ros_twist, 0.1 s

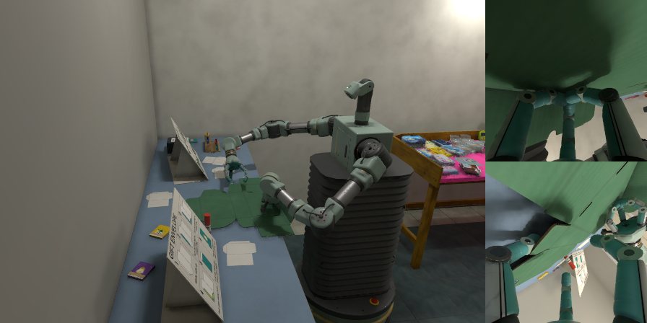R 601 -149 59, -4 81 -58, -25 55 80, 86, tips 0 -53 147, 44 25 147, -44 25 147. L 427 9 12, -24 -59 -77, 96 -24 -12, 0, tips 0 6 131, 1 -5 131, -9 0 132. Base. Camera 789 1516 896, -12 -91 -40, -99 13 0

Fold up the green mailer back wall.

right_twist: {linear: {x: 0.010, y: 0.000, z: -0.013}, angular: {x: -0.23, y: 0.13, z: -0.13}}
right_gripper: {position: 0.073}
right_thumb: {thumb_x: 0.000, thumb_y: 0.070, thumb_z: -0.005}
right_index: {index_x: -0.087, index_y: -0.054, index_z: -0.010}
right_middle: {middle_x: 0.087, middle_y: -0.054, middle_z: -0.010}
left_twist: {linear: {x: 0.049, y: -0.001, z: 0.037}, angular: {x: 0.13, y: 0.25, z: 0.82}}
left_gripper: {position: 0.008}
left_thumb: {thumb_x: 0.000, thumb_y: 0.000, thumb_z: 0.000}
left_index: {index_x: 0.000, index_y: 0.000, index_z: 0.000}
left_middle: {middle_x: 0.000, middle_y: 0.000, middle_z: 0.000}
cmd_vel: {linear: {x: 0.000, y: 0.000}, angular: {z: 0.00}}
